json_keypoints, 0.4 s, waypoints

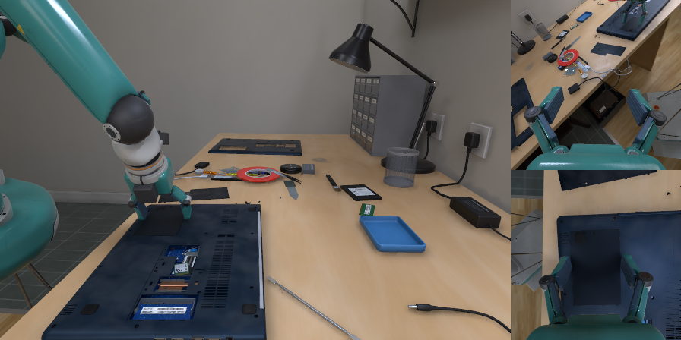R 373 -371 34, 33 35 -88, 76 -65 2, 78. L 497 90 196, 17 -87 -46, -95 -2 -32, 96. Camera 140 -926 300, 62 73 -29, 76 -65 0
{"right": {"points": [333.4, -413.5, 139.1, 336.0, -339.2, 33.0, 410.0, -402.9, 35.2]}, "left": {"points": [476.5, 194.4, 250.8, 442.6, 88.4, 177.5, 552.4, 91.0, 214.7]}}

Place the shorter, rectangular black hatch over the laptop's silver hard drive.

{"right": {"points": [332.7, -415.2, 137.5, 334.5, -340.6, 32.2, 406.6, -402.5, 32.5]}, "left": {"points": [475.6, 194.1, 251.4, 441.8, 88.1, 178.0, 551.6, 90.7, 215.3]}}
